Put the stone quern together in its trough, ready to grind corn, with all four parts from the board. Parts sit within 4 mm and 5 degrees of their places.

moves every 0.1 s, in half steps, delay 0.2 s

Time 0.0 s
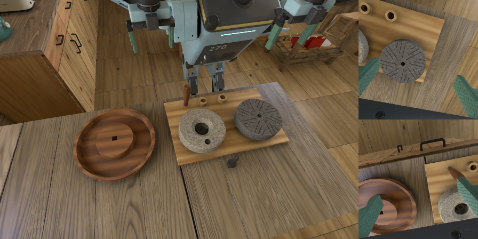C557 R483593379500600500597500526110e435564433 L588583372500600499597500526110e647556414

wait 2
R499500497498504499500
R496502491496508495500
R494502485493514492500
R491502479490520490500
R489502474487524486500
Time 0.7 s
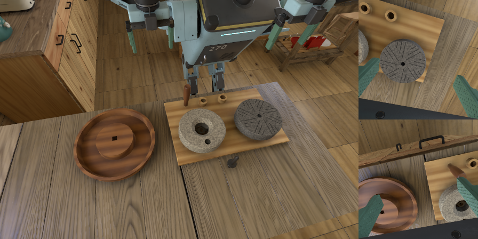C557 R482593377503600497598498520110e434565433 L588583372500600499597500526110e647556414

R488504468486528483500
R487504461485534481500
R488504455484538475500e478548495
R489502449484542471500
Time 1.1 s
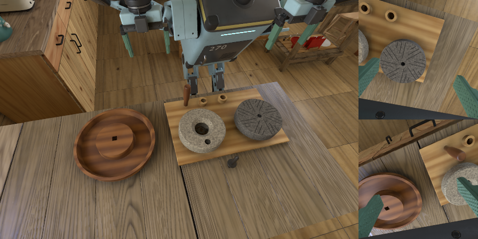C557 R480594370513598486599487500110e430572434 L588583372500600499597500526110e647556414

R490502442483544468500e480558487
R492500436485546465500
R494498431485546460500e486564476
R499496427486546458500e489566469
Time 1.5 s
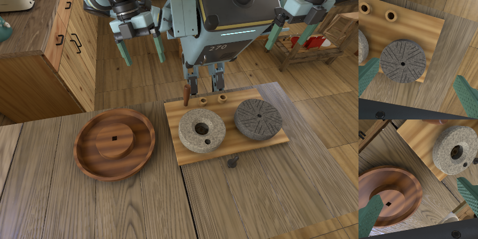C557 R478594358529590468588462472110e426584431 L588583372500600500597500526110e647556414

R507492420488546455500e494564460
R515486417490546451500e500560454
R525478416491542450500e507554449
R535472414493538446500
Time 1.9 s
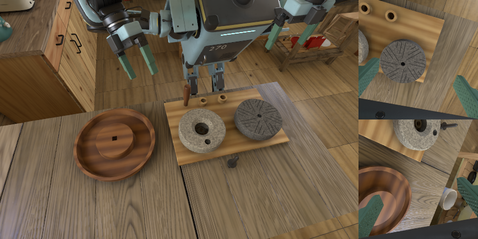C557 R479592341542575449557434451110e425597423 L588583372500600499597500526110e647556414

R544464415494536444500e519540440 Le498500499
R557454417494532444500e525526438
R571442420497528443500e531516430
R581450426501520448500e538510425
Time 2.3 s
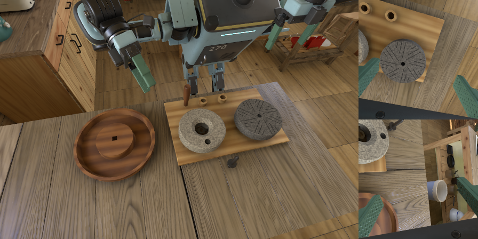C557 R490583321554550432506417444110e429607409 L588583373500600499597500526110e647556414

R590470435508510461500e546502425
R599504444519502478500e555494421
R602536455527494496500e559482425
R600560468533490511500e562478432
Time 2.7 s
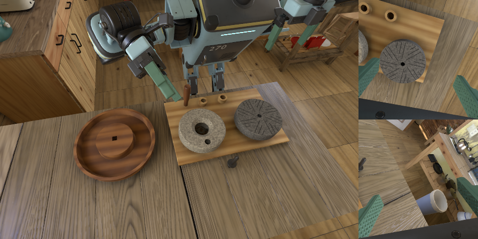C557 R507579309560542432484423438110e439607392 L588583372500600499597500526110e647556414

R595564481532488520500e567472436
R587562491530488525500e564466446
R579558497528490529500e564460453
R567548502524494531500e565458460 Le500500500
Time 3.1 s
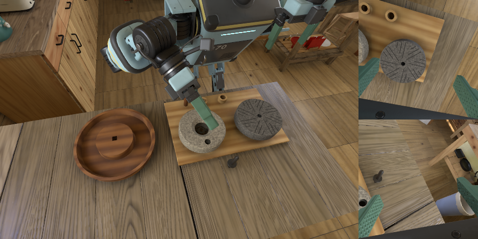C557 R530594304557567452501441420110e453601379 L588583372500600500597500526110e646556414

R556534506519494531500e563454468
R546534507517496532500e560456473
R537522507512498532500
R527516508511500531500e553456486
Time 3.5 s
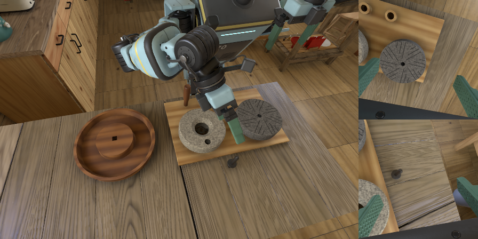C557 R542601305541584464516455412110e467592371 L588583372500600499597500526110e647556414

R521514507510502528500
R515502506506504526500e543458496
R511500506505504523500
R504498505503504520500e531468501
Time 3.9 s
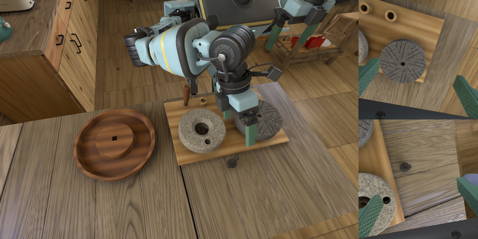C557 R545603306524592469523464410110e478583369 L588583372500600500597500526110e647556414

R503500504502504517500
R501494503501504514500
R501494503501502510500e517482502
hold
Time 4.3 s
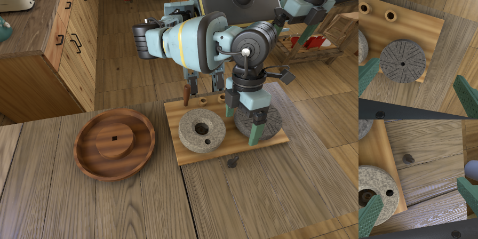C557 R546603307510595470525469408110e484578369 L588583372500600500597500526110e647556414

R500500500499500502500
hold
R500500500
hold
